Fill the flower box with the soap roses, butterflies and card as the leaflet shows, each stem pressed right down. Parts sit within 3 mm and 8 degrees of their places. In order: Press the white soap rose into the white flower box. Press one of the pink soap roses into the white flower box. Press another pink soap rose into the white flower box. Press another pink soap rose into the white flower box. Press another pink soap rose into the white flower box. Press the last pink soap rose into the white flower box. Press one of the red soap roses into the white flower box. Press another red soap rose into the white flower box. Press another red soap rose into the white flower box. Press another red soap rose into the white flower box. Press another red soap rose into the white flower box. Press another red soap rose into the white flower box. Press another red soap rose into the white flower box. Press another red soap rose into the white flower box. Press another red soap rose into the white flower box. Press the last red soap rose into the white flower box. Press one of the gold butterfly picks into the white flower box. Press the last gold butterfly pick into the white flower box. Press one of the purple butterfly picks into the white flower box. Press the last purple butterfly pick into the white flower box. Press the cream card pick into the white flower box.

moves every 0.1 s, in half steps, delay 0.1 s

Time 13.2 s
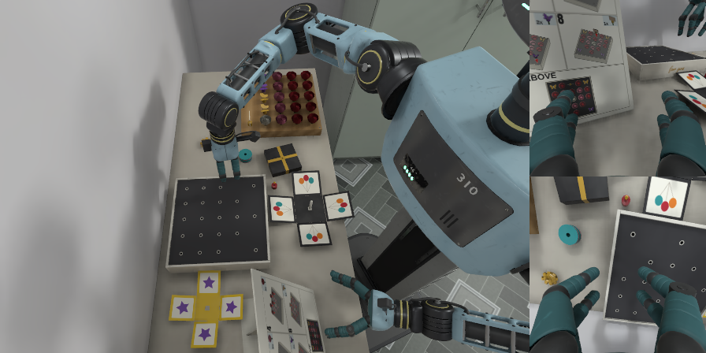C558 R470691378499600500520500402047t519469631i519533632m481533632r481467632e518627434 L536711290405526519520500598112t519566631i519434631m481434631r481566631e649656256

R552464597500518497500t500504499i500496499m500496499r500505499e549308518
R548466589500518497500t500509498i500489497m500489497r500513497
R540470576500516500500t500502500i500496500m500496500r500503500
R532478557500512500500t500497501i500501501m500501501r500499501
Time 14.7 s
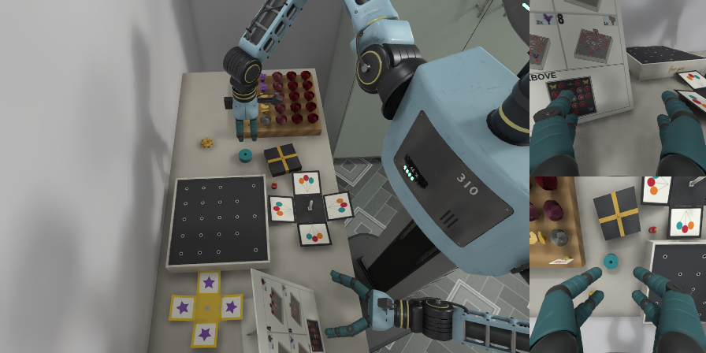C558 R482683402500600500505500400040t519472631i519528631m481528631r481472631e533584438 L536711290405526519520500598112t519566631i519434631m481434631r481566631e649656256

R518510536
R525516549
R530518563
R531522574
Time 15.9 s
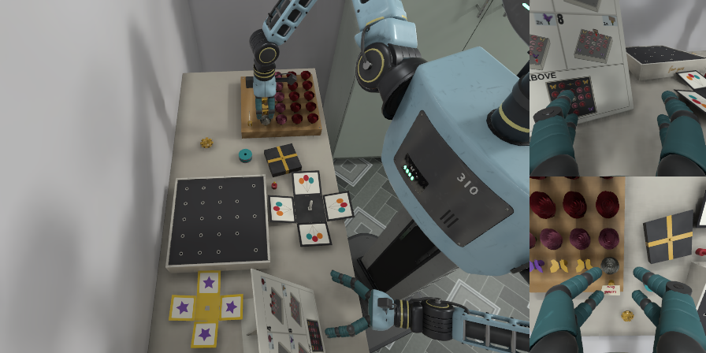C558 R495693432500600499505499400040t519472631i519528631m481528631r481472631e542578438 L536711290405526519520500598112t519566631i519434631m481434631r481566631e649656256

hold
hold
hold
hold
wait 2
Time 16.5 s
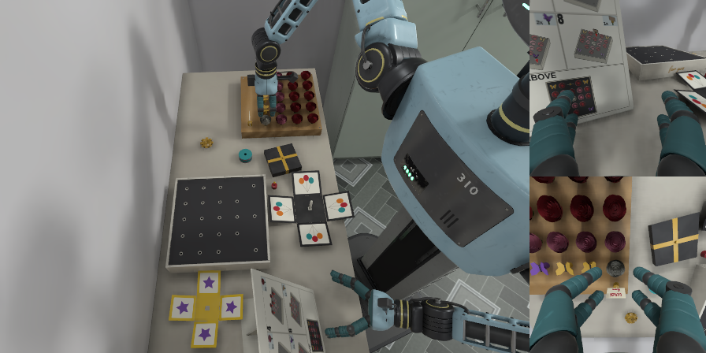C558 R496693434500600500505500400040t519472631i519528631m481528631r481472631e543578438 L536711290405526519520500598112t519566631i519434631m481434631r481566631e649656256

R501498496
hold
hold
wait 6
R500512500t500505500i500495500m500495500r500505500
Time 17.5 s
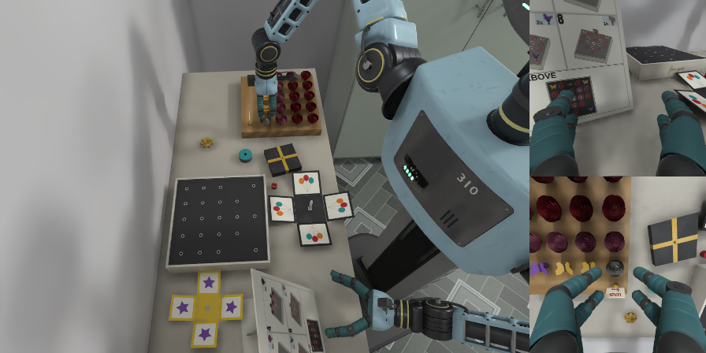C558 R496693434500600500505500400040t519472631i519528631m481528631r481472631e543578438 L536711290405526519520500598112t519566631i519434631m481434631r481566631e649656256

R500524503t500507499i500490498m500490498r500511498
R501538506t500504500i500496500m500496500r500504500
R501544508t500509497i500486496m500486496r500514496
R501542506t500500501i500501501m500501501r500498501
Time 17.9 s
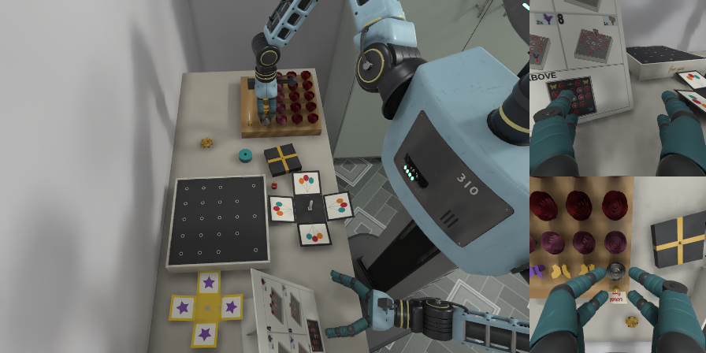C558 R496698435500600500505500400028t519477631i519522630m481522630r481479631e541580439 L536711290405526519520500598112t519566631i519434631m481434631r481566631e649656256

R502532504t500498501r500497501
R503518500t500496501
hold
hold
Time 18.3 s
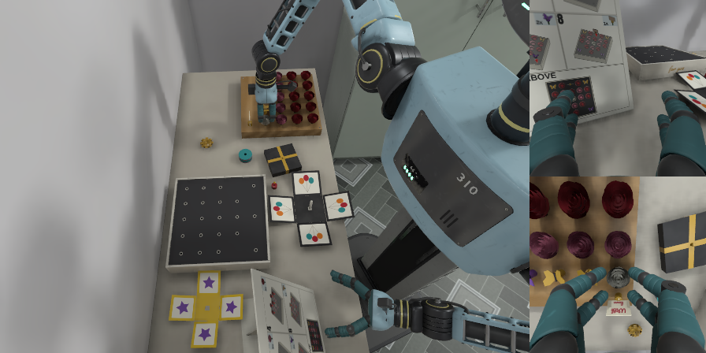C558 R496703436500600500505500400028t519477631i519522631m481522631r481478631e538584440 L536711290405526519520500598112t519566631i519434631m481434631r481566631e649656256

Ri500501500m500501500
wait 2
R501504498
R500508497
R500512497
R500514497
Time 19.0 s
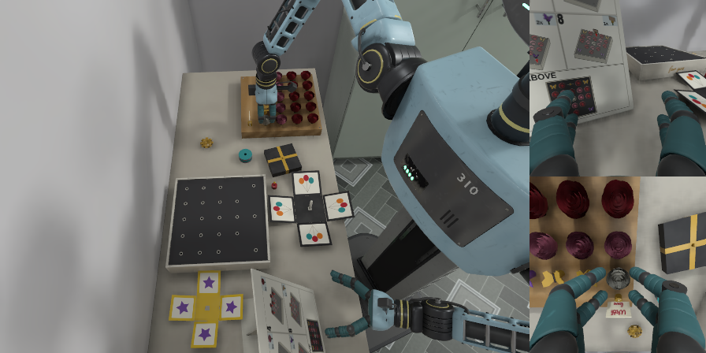C558 R496704436500600500505500400030t519477631i519523631m481523631r481477631e537585440 L536711290405526519520500598112t519566631i519434631m481434631r481566631e649656256

R501514498
R501514498
R501512498
R498512499
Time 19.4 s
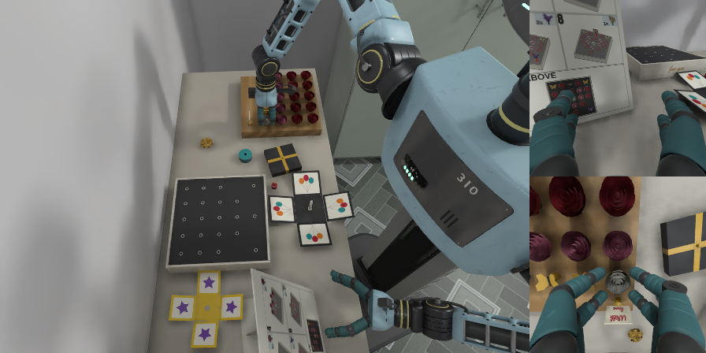C558 R496707436500600500505500400030t519477631i519523631m481523631r481477631e536587441 L536711290405526519520500598112t519566631i519434631m481434631r481566631e649656256

R500512497
R500512497
R501508498
R501504498
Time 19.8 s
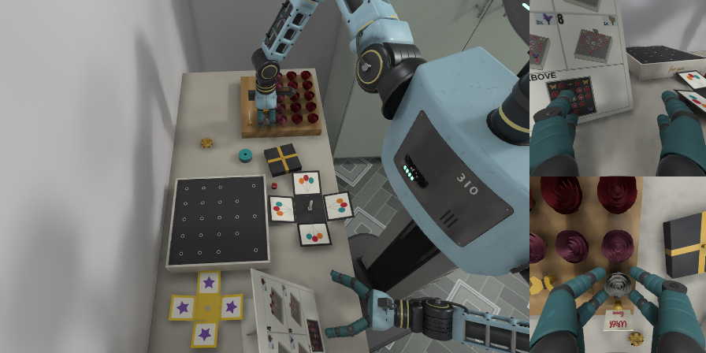C558 R495709435500600500505500400030t519477631i519523631m481523631r481477631e535589441 L536711290405526519520500598112t519566631i519434631m481434631r481566631e649656256

hold
hold
Rt500503500i500496500m500496500r500504500
Rt500505500i500495500m500495500r500506500
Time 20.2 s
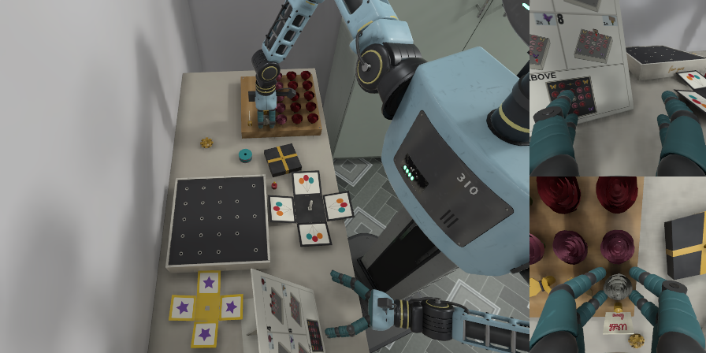C558 R496710436500600500505500400029t519478631i519522631m481522631r481478631e535589441 L536711290405526519520500598112t519566631i519434631m481434631r481566631e649656256

Ri500494500m500494500
Rt500505500i500494500m500494500r500506500
Rt500505500i500495500m500495500r500506500
Rt500505500i500495500m500495500r500506500
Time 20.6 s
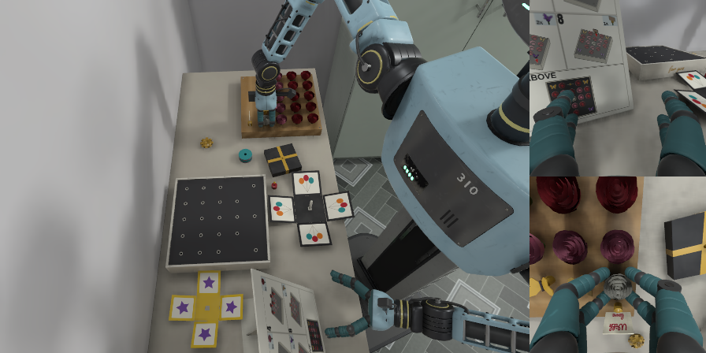C558 R496710435500600500505500400015t519484631i519516631m481516631r481485631e535589441 L536711290405526519520500598112t519566631i519434631m481434631r481566631e649656256

Rt500505500i500497500m500494500r500501500
Rt500501499i500496498m500496498r500504498
Rt500505498i500489496m500490496r500511496
Rt500509496i500484493m500485493r500517493
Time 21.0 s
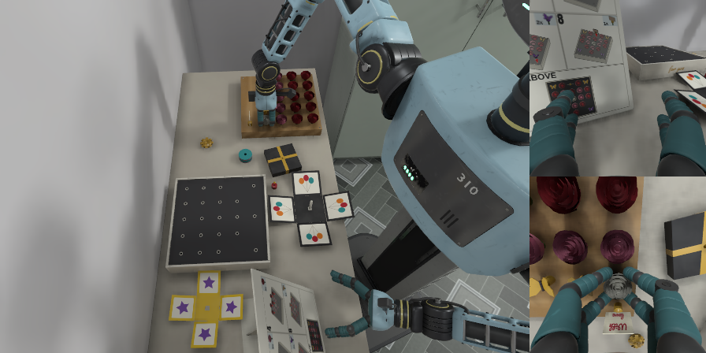C558 R496710436500600500505500400012t519486631i519514631m481514631r481486631e535589441 L536711290405526519520500598112t519566631i519434631m481434631r481566631e649656256

Rt500510496i500484493m500484493r500518492
Rm500486493r500516492
Rm500487494r500515493
hold
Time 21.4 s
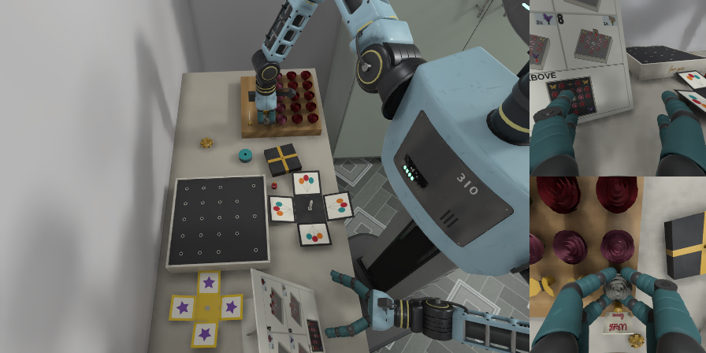C558 R496710436500600500505500400003t519492628i519511630m481507628r481489630e535589441 L536711290405526519520500598112t519566631i519434631m481434631r481566631e649656256

Rt500503499m500493497
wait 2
R501494498
R501488498
R503478500
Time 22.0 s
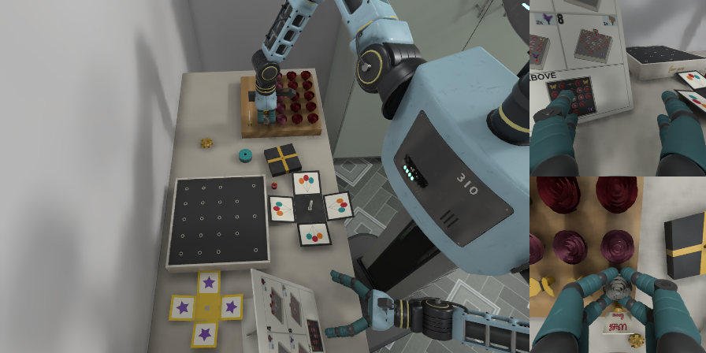C558 R496710436500600500505500400002t519493628i519511630m481505628r481489630e535589441 L536711290405526519520500598112t519566631i519434631m481434631r481566631e649656256

R503472500
R502462497
R501454496
R501450496
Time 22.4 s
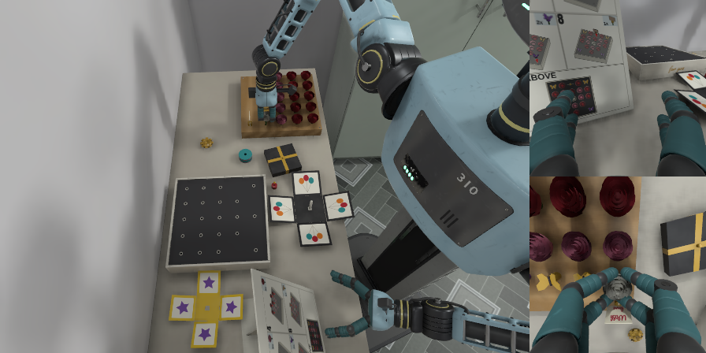C558 R496705436500600500505500400002t519493628i519511630m481505628r481489630e537586440 L536711290405526519520500598112t519566631i519434631m481434631r481566631e649656256

R501452498
R500458500
R500466500
R501478498
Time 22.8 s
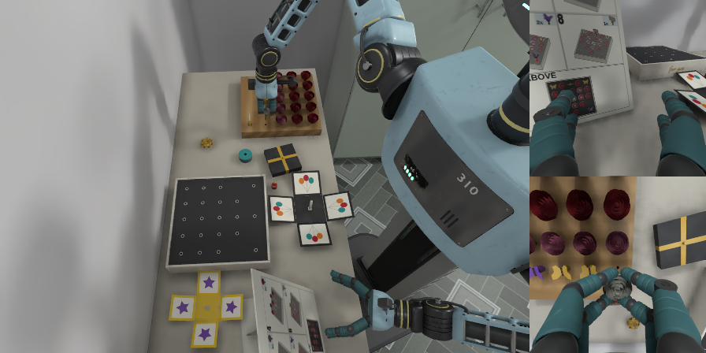C558 R496696436500600500505500400002t519493628i519511630m481505628r481489630e542579439 L536711290405526519520500598112t519566631i519434631m481434631r481566631e649656256

hold
hold
hold
R493496482
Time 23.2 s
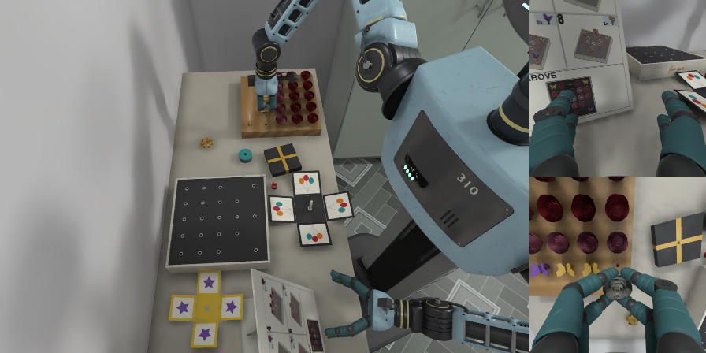C558 R496694435500600500505500400002t519493628i519511630m481505628r481489630e542579439 L536711290405526519520500598112t519566631i519434631m481434631r481566631e649656256

R488496463
R479494439
R472494421
R469492406
